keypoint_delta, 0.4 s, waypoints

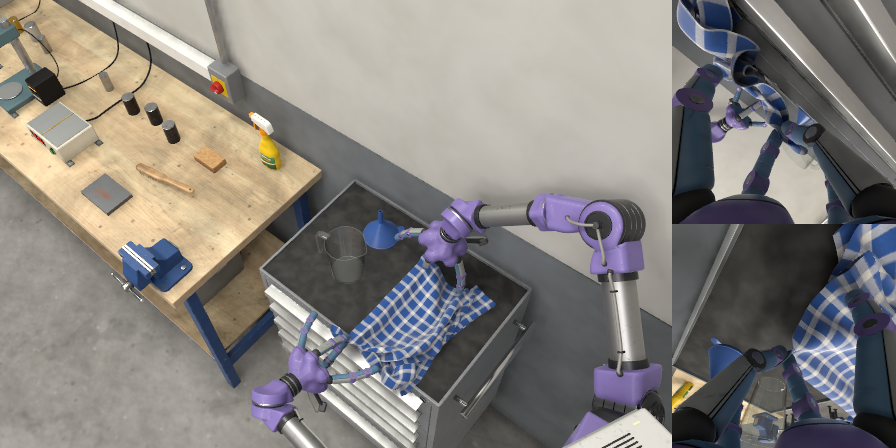R 154 1556 984, -25 96 13, -65 -7 -76, 0, tips 0 -8 181, 115 0 177, -1 9 183, -115 0 177. L -100 1584 756, 68 22 70, -17 98 -14, 0, tips 0 8 181, 116 0 177, 2 -12 183, -116 0 177. Camera 1640, -6 81 59, 100 7 0

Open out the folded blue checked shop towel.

R494517507493498506493498506t500517490i501500499m500473485r500500500 L495514506490503506489512507t500484491i501500500m498527484r499500500
